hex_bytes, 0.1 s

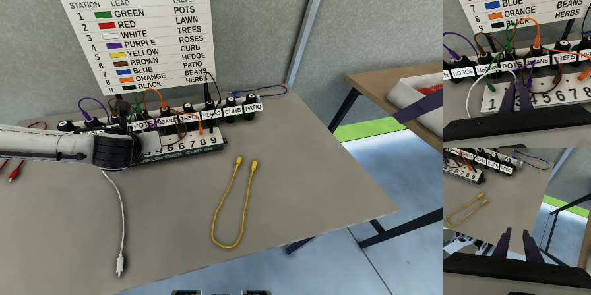R 368 224 278, -15 94 31, 90 0 43, 32. L -244 429 393, -18 67 72, 97 0 25, 11. Base. Head 0 50. Camera 492, 0 76 65, 100 0 0

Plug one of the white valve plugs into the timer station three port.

800800800800800800BF381C7FF7E6800800800FF7800800800800800
